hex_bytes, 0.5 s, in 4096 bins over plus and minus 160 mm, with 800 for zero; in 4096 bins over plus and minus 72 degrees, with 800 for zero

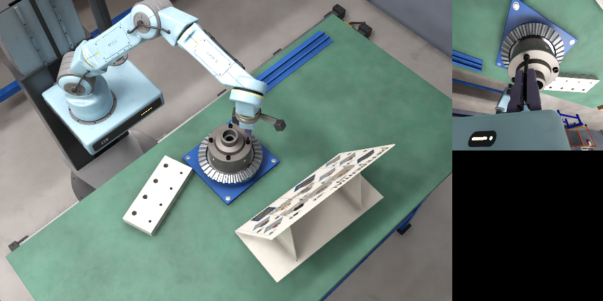R 15 1268 778, 0 100 0, -16 0 -99, 5. Base. Camera 1453, -3 87 49, 100 4 0

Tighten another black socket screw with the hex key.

7E680780880A802C0DFFF800800800
